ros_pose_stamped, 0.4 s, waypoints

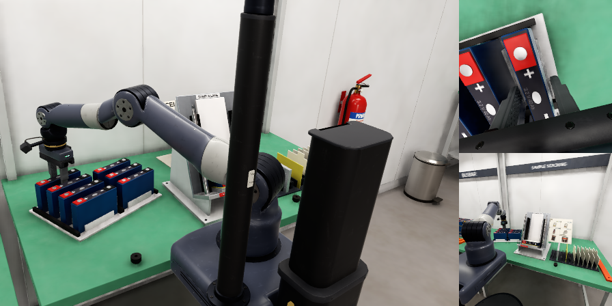R 663 299 91, 0 0 -100, 94 35 0, 44. Base. Camera -506 548 704, 71 -58 -40, -60 -80 8
pose: {position: {x: 0.6626, y: 0.2987, z: 0.0907}, orientation: {x: 0.570, y: 0.821, z: -0.001, w: 0.001}}
gripper: {position: 0.0436}
base: {forward: 0.0000, left: 0.0000, turn_left: 0.000}

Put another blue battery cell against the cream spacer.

pose: {position: {x: 0.6628, y: 0.2989, z: 0.0906}, orientation: {x: 0.570, y: 0.821, z: 0.002, w: 0.000}}
gripper: {position: 0.0000}
